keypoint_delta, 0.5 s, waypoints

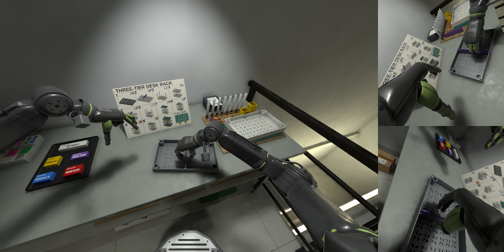R -16 531 346, -2 100 3, -98 -3 18, 24, tips 15 27 124, 23 66 125, 6 66 125, -10 40 65, -21 40 59. L -267 369 348, 0 100 0, -64 0 -77, 96, tips 15 12 123, 23 -106 124, 6 -106 125, -10 -40 66, -21 -39 60. Base. Head 0 43. Camera 594, 0 68 73, 100 0 0

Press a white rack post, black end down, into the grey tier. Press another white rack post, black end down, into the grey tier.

R569375578493499474514500518t500499500i500500500m500500500r500500501l500500500 L591500573516499490483499513t500500500i499500500m500500500r500500500l500500500 B500500500 E501500
